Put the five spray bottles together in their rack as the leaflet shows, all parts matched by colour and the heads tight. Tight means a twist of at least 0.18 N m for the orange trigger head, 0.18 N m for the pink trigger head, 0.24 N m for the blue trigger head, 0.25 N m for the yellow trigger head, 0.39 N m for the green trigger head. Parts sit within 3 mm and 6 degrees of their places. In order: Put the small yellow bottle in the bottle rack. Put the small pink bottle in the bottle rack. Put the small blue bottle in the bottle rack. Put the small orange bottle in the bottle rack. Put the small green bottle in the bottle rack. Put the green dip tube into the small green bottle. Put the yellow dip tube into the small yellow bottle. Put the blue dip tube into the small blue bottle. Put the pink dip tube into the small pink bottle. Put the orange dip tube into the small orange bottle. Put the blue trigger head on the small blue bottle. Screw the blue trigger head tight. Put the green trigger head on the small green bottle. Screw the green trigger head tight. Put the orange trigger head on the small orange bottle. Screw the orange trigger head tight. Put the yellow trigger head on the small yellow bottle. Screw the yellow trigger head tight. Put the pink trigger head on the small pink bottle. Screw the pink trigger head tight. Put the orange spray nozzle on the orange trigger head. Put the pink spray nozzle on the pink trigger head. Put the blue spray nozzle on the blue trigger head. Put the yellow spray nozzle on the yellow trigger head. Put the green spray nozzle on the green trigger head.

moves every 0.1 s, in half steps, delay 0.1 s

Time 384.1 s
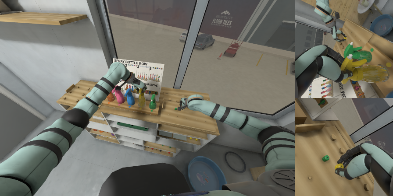C547 R564643355507600506498494600008t513528604i520549605m505550605e618591280 L494614369505594533401500517009t512473604i517452605m501451605e435588298 E494545

R444466409510486484500i499494498
R440468422508486484500
R427470448508488484500
R411472478510488482500e435546542
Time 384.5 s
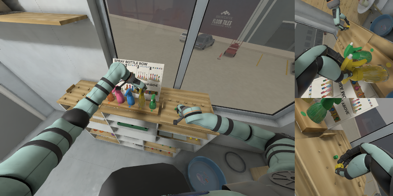C547 R554637339516598515489487599008t513529604i520549605m505549605e618594278 L494614369505594533401500517009t512473604i517452605m501451605e435588299 E494545

R400474503510486482500e415542556 L496498498
R396474517512484482500e407536558
R404474517515482478500e413522554
R416474512519476471500e425504550
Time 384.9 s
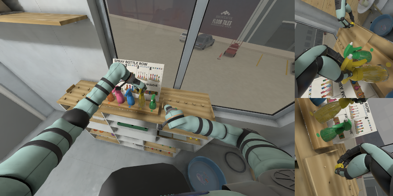C547 R531631338529592527474480595008t513529604i520549605m505550605e595605290 L494614369505594533401500517009t512473604i517452605m501451605e435588298 E494545

R430474510523470463500e443486547
R442474508527466459500e455474547
R446474505529464457500e463466547
R448476505529464457500e465460547
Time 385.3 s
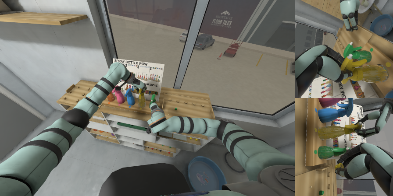C547 R517625341544573553446474580008t513529604i520549605m505550605e584600300 L494614369505594533401500517009t512473604i517452605m501451605e435588298 E494545

R448476507527464457500e465454545
R448476507527464457500e465448543
R450476507529464455500e465442543
R452476505529464455500
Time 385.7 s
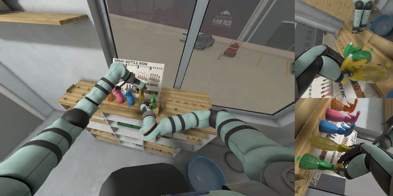C547 R507620343546546576422479559008t513529604i520549605m505550605e577593307 L494614369505594533401500517009t512473604i517452605m501451605e435588298 E494545

R452476507527464457500
R452476511525464459500
R456480515521470465500 Lt504464480
R464484519517478474500e467442521
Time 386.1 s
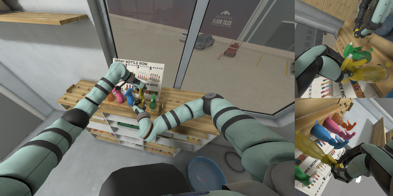C547 R495614346531512594405498532008t513529604i520549605m505550605e569579315 L494614369505594533401500517009t512473604i517452605m501451605e435588298 E494545

R476488519510488484500
R484492516502494494500
R494496508
hold
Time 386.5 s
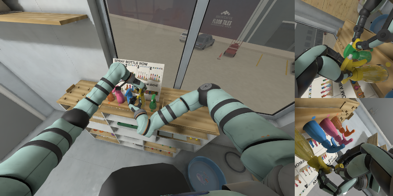C547 R489612351521500598403509521008t513529604i520549605m505550605e564571318 L494614368506594533401500517009t512473604i517452605m501451605e436588298 E494545

hold
hold
hold
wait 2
R502496498 L502494496
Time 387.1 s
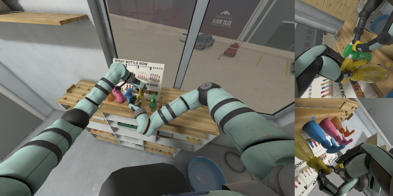C547 R489612351521501598403508521008t513529604i520549605m505550605e564571318 L494614369506594533401500517009t512473604i517452605m501451605e435588298 E494545

hold
L502496498
hold
hold
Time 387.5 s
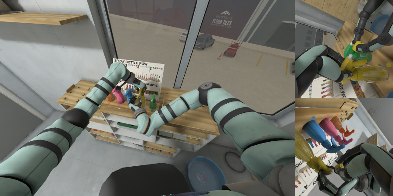C547 R489612351521501598403508521008t513529604i520549605m505550605e564571318 L494614369505594533401500517009t512473604i517452605m501451605e436588298 E494545

R504498500500496500500
R508498504498490500500
R512496508498488500500
R514496510496488500500
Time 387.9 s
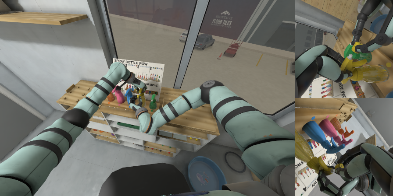C547 R490612352516502599402509515008t513529604i520549605m505550605e567567318 L494614369506594533401500517009t512473604i517452605m501451605e436588298 E494545

R508496508t500512495m500495498
R504498506500496502500
R500496508 L498496496
R500496510500500500500 L498496494
